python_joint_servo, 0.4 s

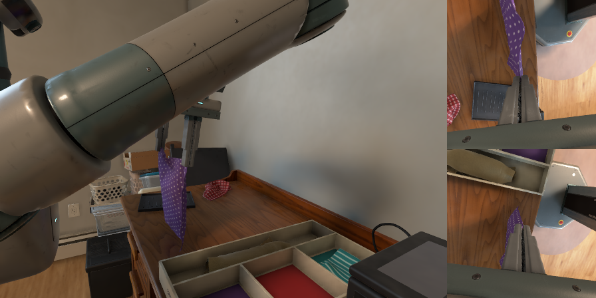R joints 122 16 -97 110 -52 82 -1, 421 14 268, -14 0 -99, -99 0 14, 2. L joints 121 51 -96 124 124 -96 -16, 422 239 269, -13 0 -99, -99 0 13, 2. Torso joints 580. Base. Camera 158 -584 423, 52 84 -18, 85 -52 2
right.servo_j([2.136, 0.272, -1.697, 1.922, -0.901, 1.427, -0.018])
right.gripper.move(0.002)
left.servo_j([2.119, 0.882, -1.679, 2.156, 2.161, -1.682, -0.286])
left.gripper.move(0.002)
torso.move(0.580)
base.move(0.000, 0.000, 0.000)

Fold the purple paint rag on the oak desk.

right.servo_j([2.134, 0.279, -1.699, 1.927, -0.904, 1.427, -0.020])
right.gripper.move(0.000)
left.servo_j([2.117, 0.889, -1.680, 2.157, 2.157, -1.686, -0.292])
left.gripper.move(0.000)
